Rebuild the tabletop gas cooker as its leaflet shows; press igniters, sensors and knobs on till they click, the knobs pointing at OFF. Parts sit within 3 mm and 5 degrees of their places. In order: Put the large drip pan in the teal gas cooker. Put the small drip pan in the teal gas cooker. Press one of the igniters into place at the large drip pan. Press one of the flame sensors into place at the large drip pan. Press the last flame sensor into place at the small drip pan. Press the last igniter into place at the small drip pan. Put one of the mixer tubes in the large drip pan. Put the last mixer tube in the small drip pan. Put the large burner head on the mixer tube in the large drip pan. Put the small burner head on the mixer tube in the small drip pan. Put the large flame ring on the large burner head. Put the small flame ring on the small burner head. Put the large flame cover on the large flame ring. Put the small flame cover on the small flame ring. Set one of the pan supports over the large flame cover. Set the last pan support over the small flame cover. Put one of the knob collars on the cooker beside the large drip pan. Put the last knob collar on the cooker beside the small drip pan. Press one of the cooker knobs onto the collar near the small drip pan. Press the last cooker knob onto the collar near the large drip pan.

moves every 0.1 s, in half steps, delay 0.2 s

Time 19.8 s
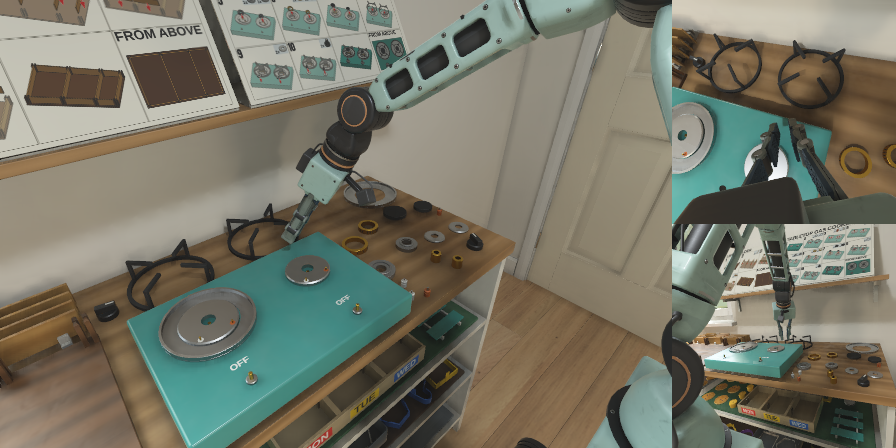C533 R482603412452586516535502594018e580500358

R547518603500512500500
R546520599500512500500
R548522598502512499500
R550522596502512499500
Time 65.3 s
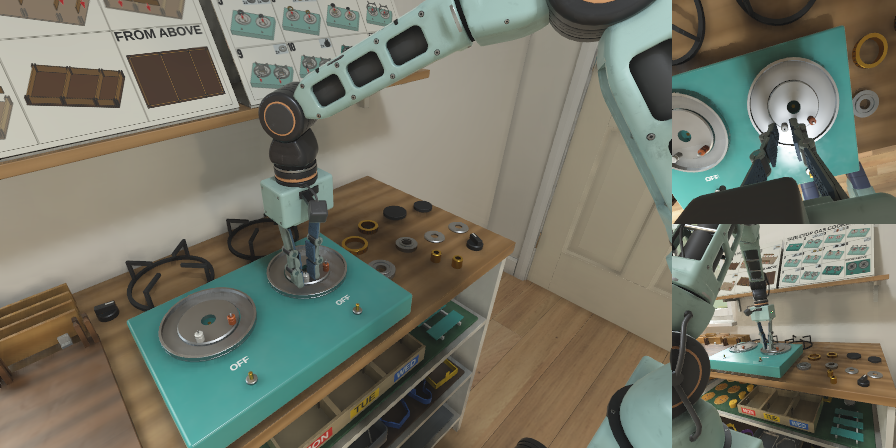C533 R487607381500600502576499565022e561501350

hold
R502488501
R502476501
R505468503
R511470507
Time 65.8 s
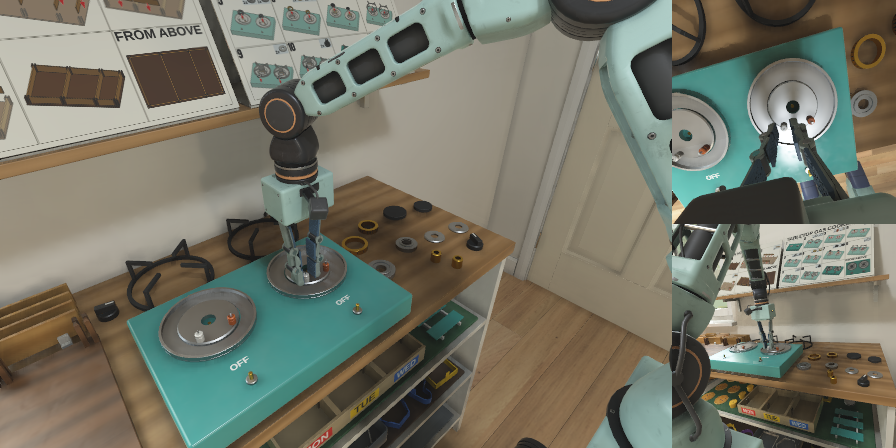C533 R487606381500600502576499565022e562501350

R530478518
R554486528500498500514
R577492540498500501500
R592498548
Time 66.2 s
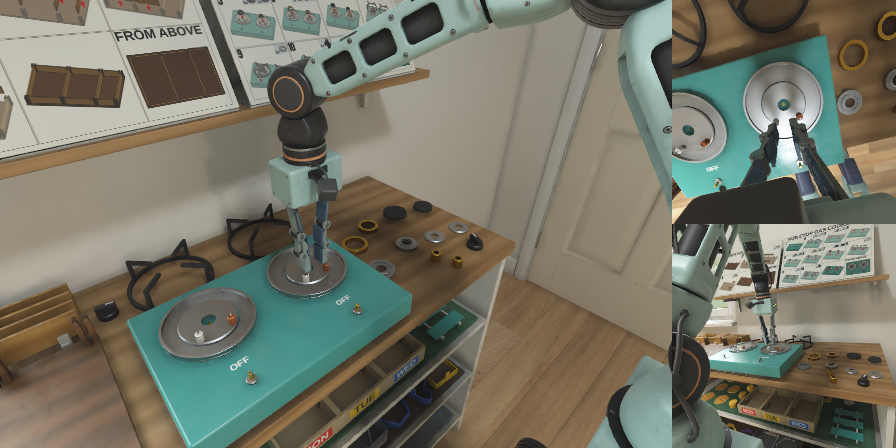C533 R492600383500600502576499565022e565498348

R597508550
R595516547
R592522548e542494508
R592526548
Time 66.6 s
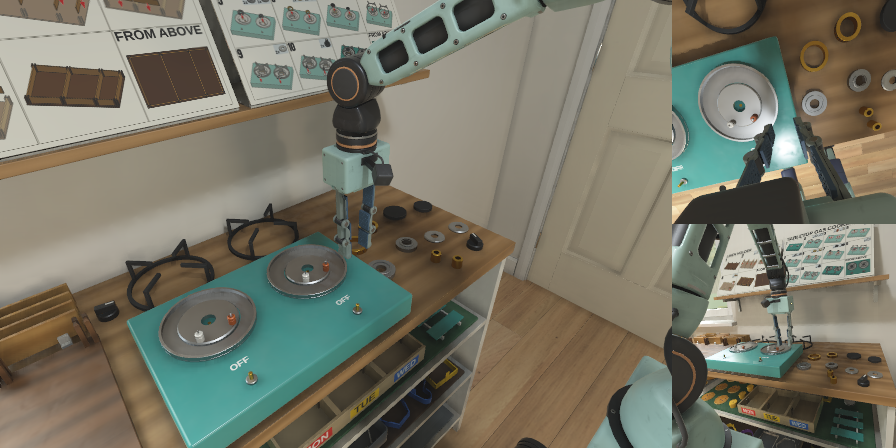C533 R514601395499600501576500565036e578493346

R594532549
R593534547
R595534547498500499500
R592532543
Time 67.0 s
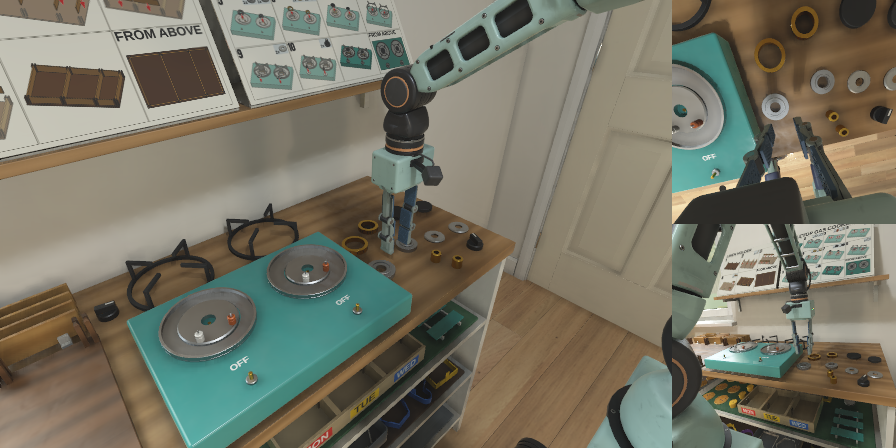C533 R532607404499600501576500565036e584493348

R576528538
R559524530
R534520517
R514518506
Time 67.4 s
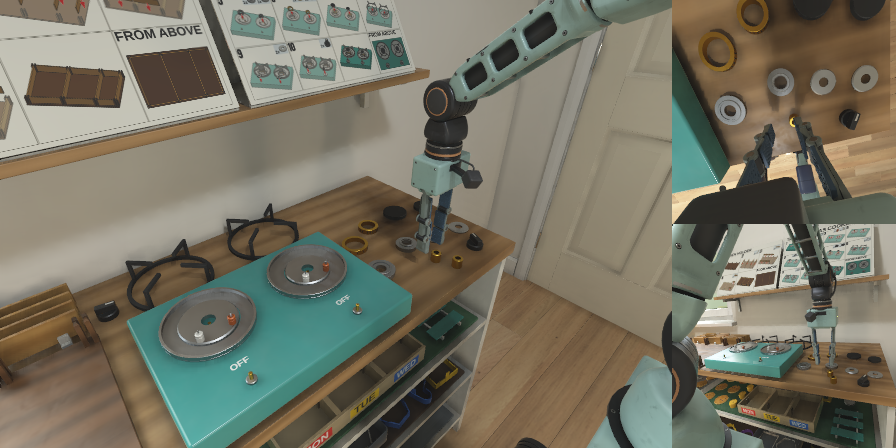C533 R550613413499600500576501565036e591495352

R502510501
hold
hold
hold
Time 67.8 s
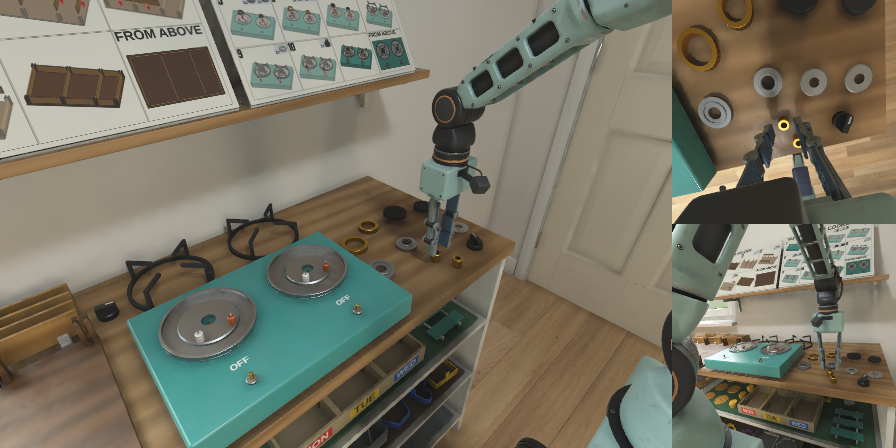C533 R553617415499600500576501565036e592496354

hold
R498510501
R498520499
R499522498
R500518500
hold
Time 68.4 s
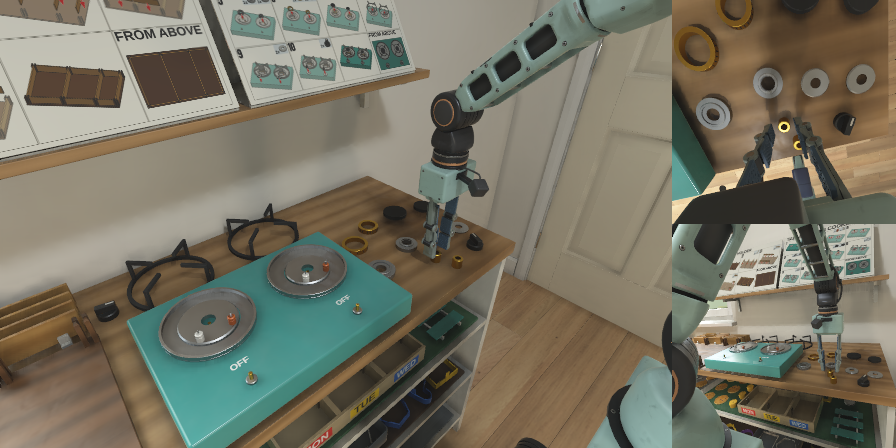C533 R553619415499600500576500565036e592497356

R500502500500500500464
R500500500
R500502500
hold
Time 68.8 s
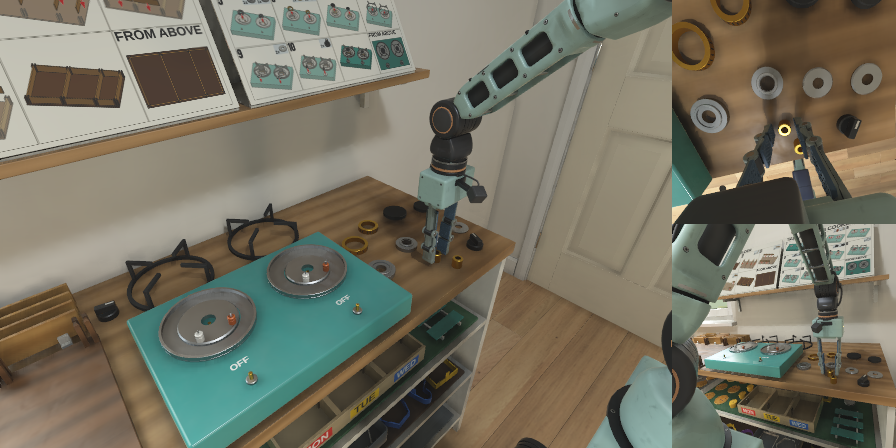C533 R553621415500600500576500565036e591497357

hold
hold
hold
R502482499
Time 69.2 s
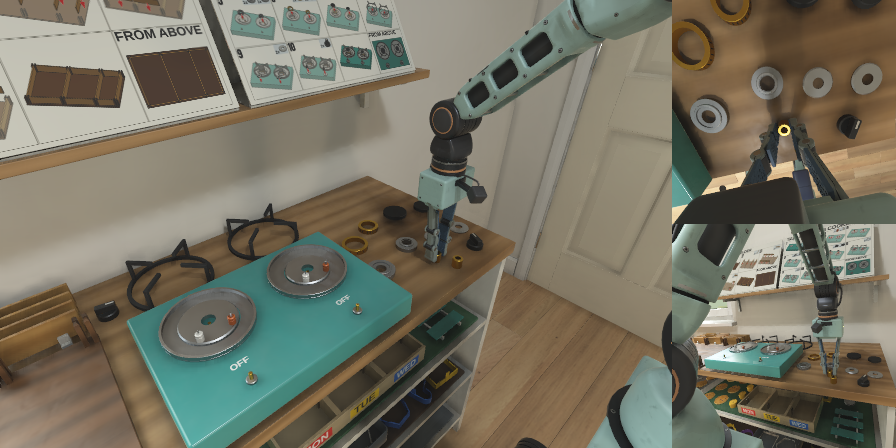C533 R553621415500600500576500565020e591497357

R499464498
R488448493
R478446490500500500500
R483466491
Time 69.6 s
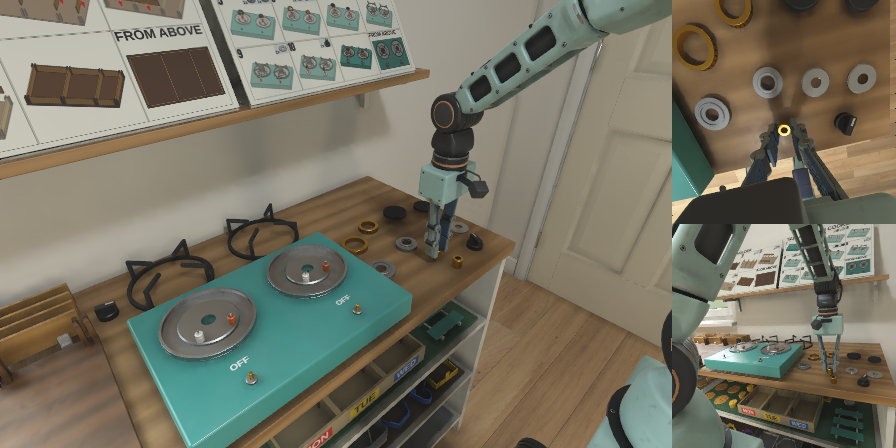C533 R553617415499600500576500565020e592496355

R495490497
hold
hold
R488494493
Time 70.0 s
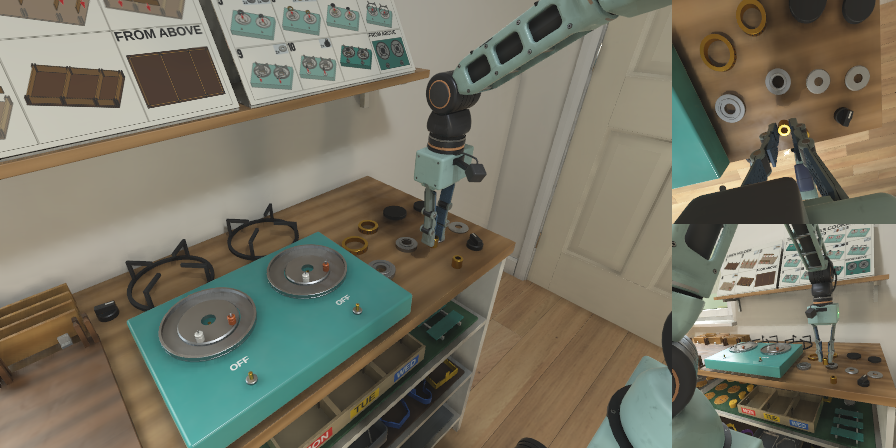C533 R550610413500600500576500565020e591494350

R470488484
R448482472
R428478461e480496489
R413476453e476498490
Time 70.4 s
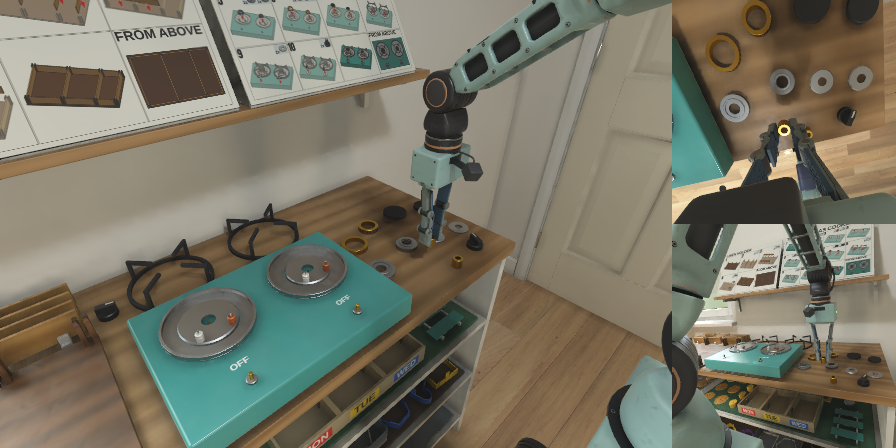C533 R546608411499600500576500565020e589493349

R408476452
R408476450
R407474448
R407478448
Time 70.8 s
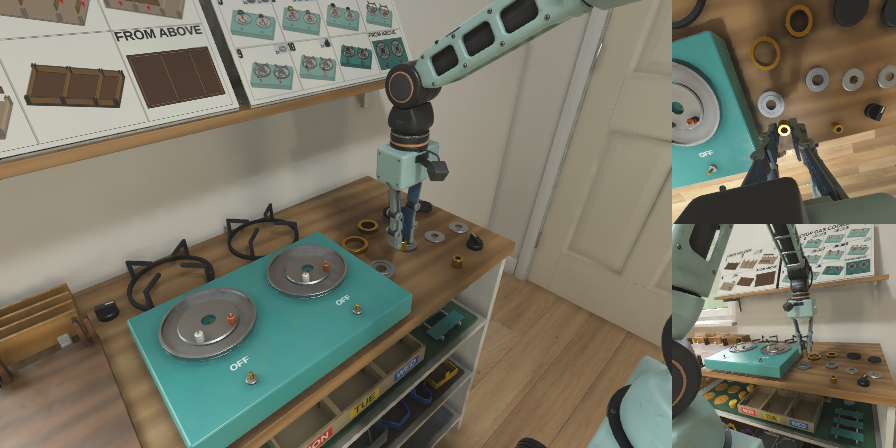C533 R529604402500600500576500565020e584493347

R405480449
R406484451
R408488450
R407492448
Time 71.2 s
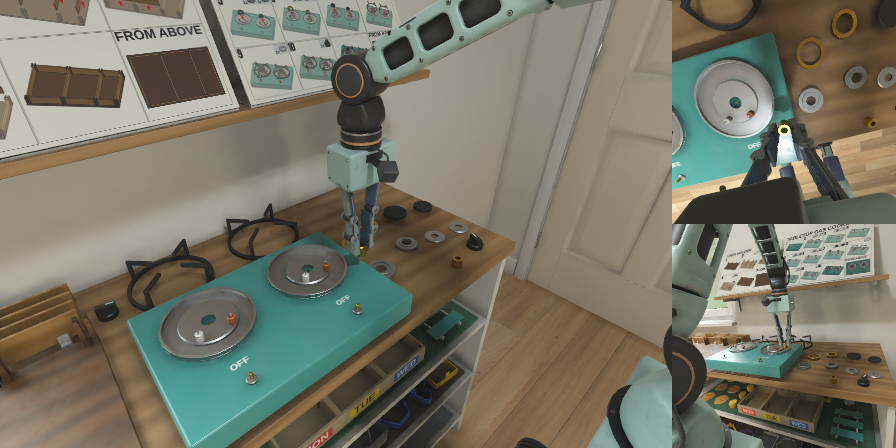C533 R509599391500600500576500565020e576494346

R407494448
R407498448e445530510
R411504454
R411508454
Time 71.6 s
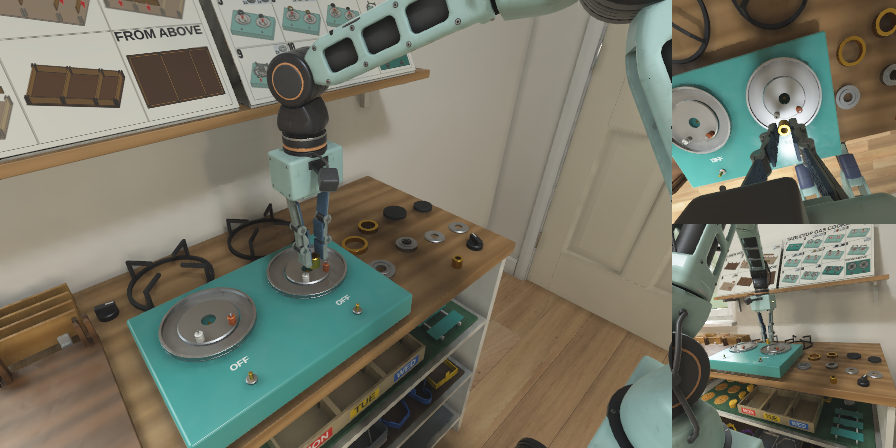C533 R488596379500600500576500565020e564498347

R408510450498500501500
R407514448
R408516450
R427516459
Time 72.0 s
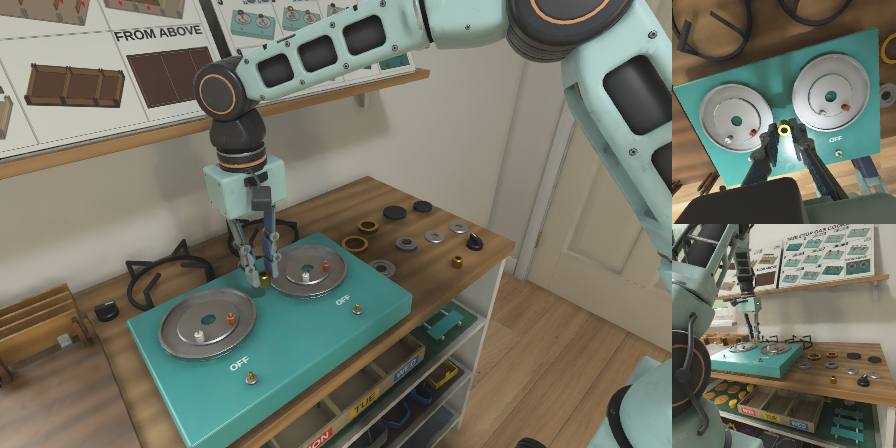C533 R468598368500600499576500565020e550507348

R445516469
R470516482
R487516491
hold
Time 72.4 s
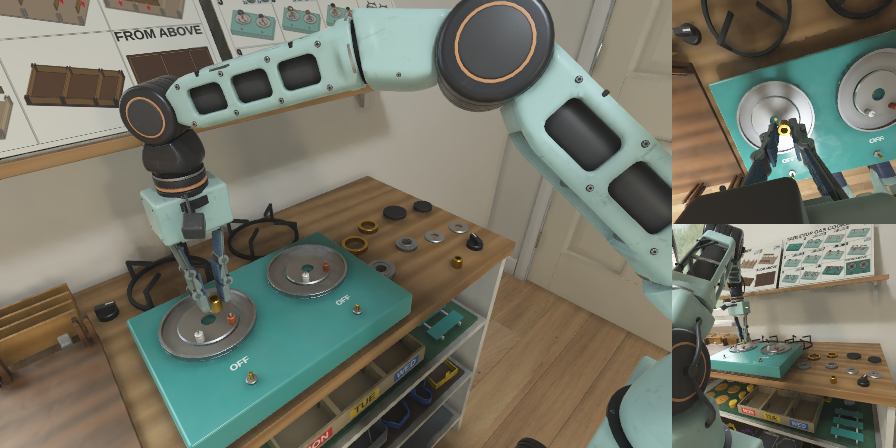C533 R451602359501600499576500565020e535518344

hold
R501498502
hold
hold
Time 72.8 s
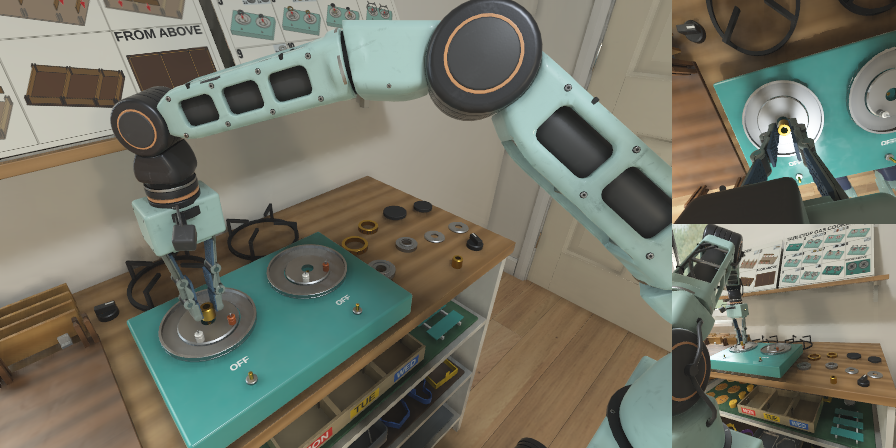C533 R450604358500600499576501565020e535518344

R500500500
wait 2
R498506501
R498512499502500501500
R498514499
R498510501
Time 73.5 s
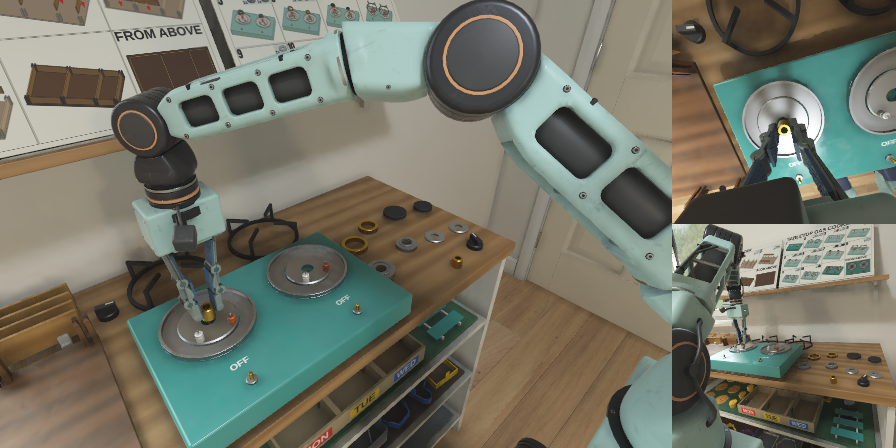C533 R450604358500600499576501565020e535518344

R498512501
R500512500
R500506500
hold
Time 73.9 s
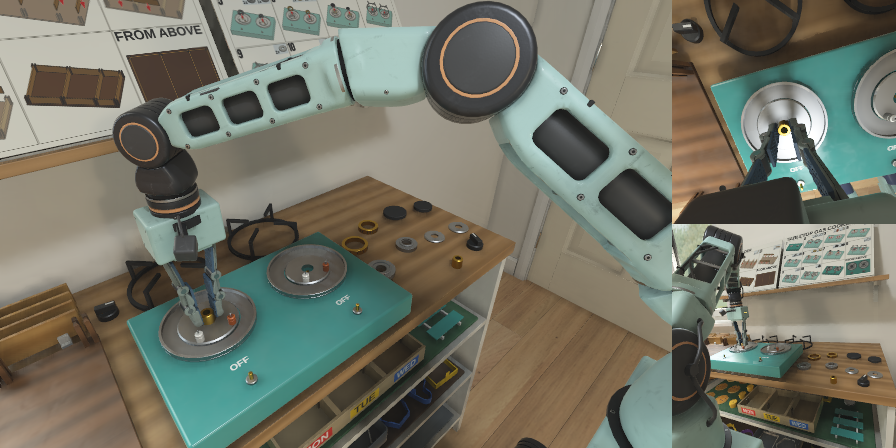C533 R449607358499600500576500565020e534519344

hold
R500502500500500500514
R500502500500500500511
hold
hold
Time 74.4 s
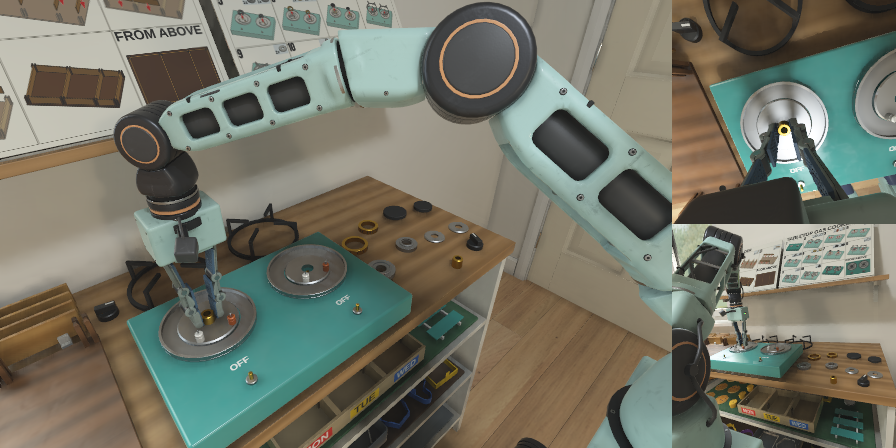C533 R449608358499600500576500565022e534519344

hold
hold
R502476501
R510454505
R532448516
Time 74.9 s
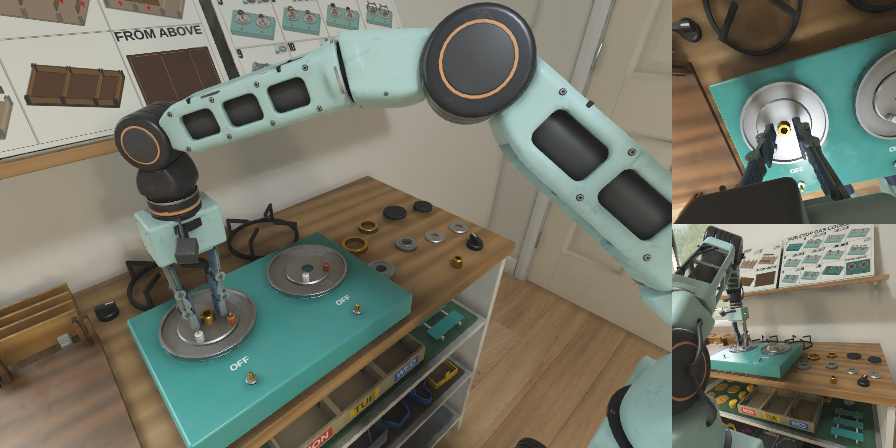C533 R449606358500600500576500565031e535518344

R556460525500500500504e550458514
R579468535
R594480541
R598494542
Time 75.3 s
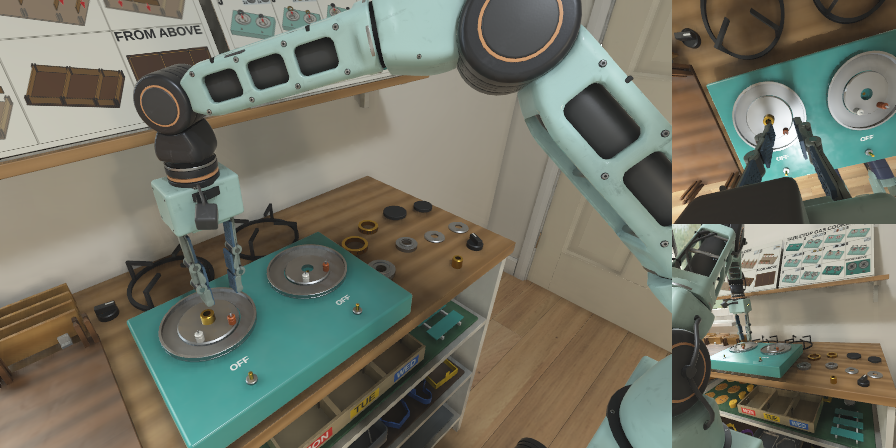C533 R461597364499600501576501565035e546509346

R600504541
R598510542
R601514545
R601516543
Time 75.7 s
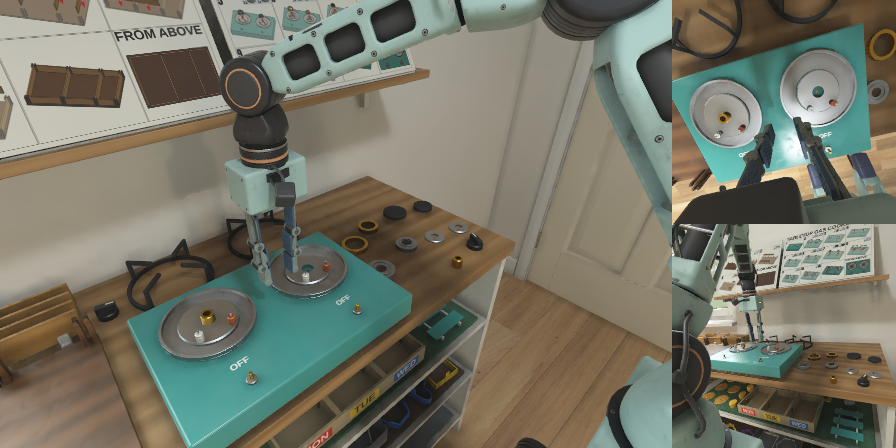C533 R480596372499600500576501565035e559500346

R603518544
R601520545
R598522548
R598522548e544490501
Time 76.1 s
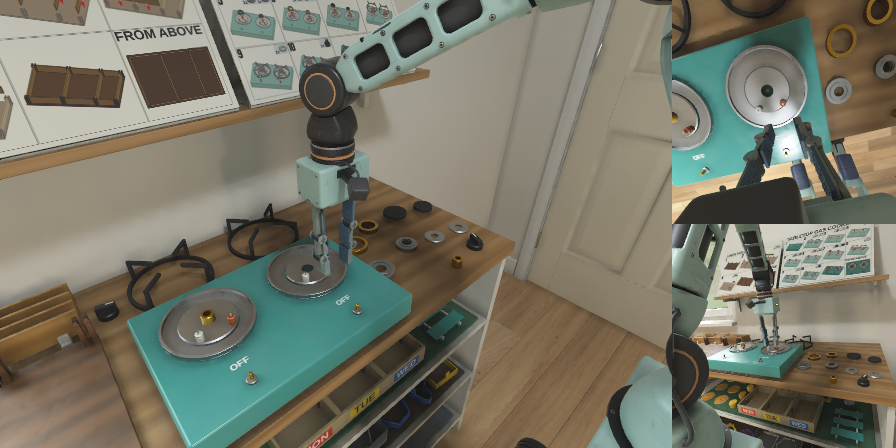C533 R503600382499600500576501565035e572494344

R599520545
R599520545
R599522544
R604522546
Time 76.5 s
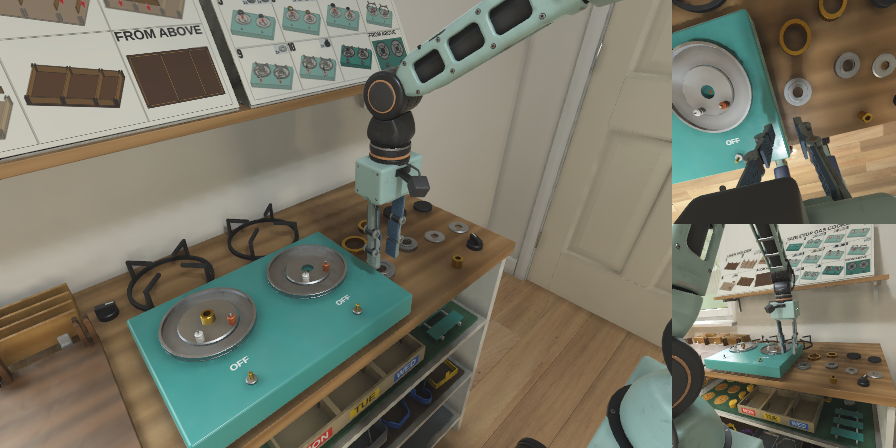C533 R524605392499600500576501565035e582491343

R604522546
R599524545
R593524545
R578522537
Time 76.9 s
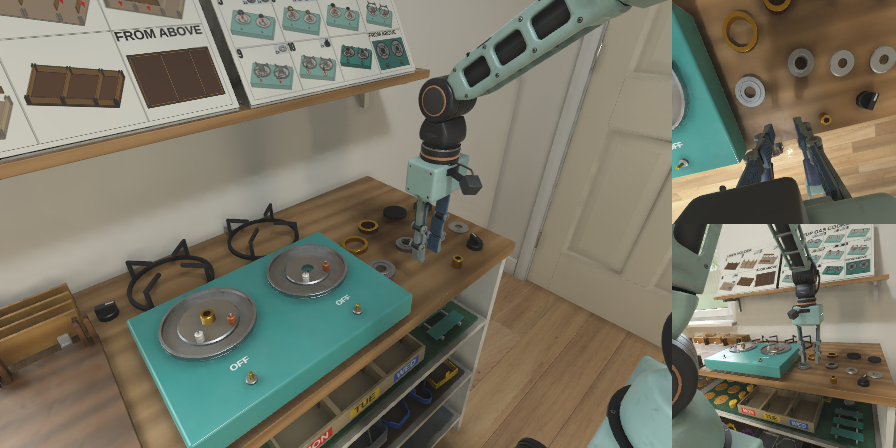C533 R547610402499600500576501565035e590490343

R559522528
R534520517
R514514506
R504508501
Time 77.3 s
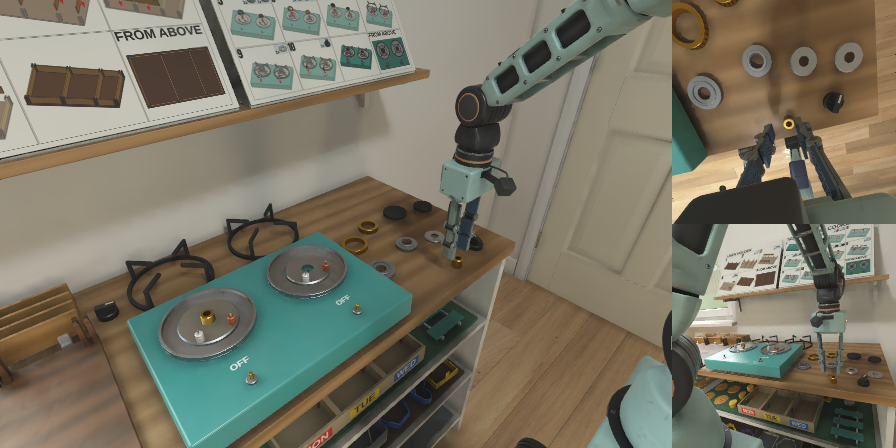C533 R562615409499600500576501565035e595492347

R500502500
hold
hold
hold
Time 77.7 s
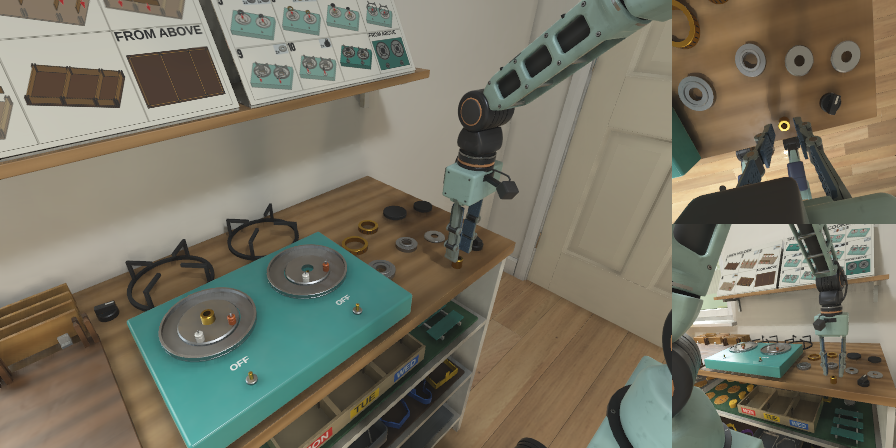C533 R563617410499600500576501565035e595492348

R500512500
R500522500
R500522500e507508515
R500516500
R502510499
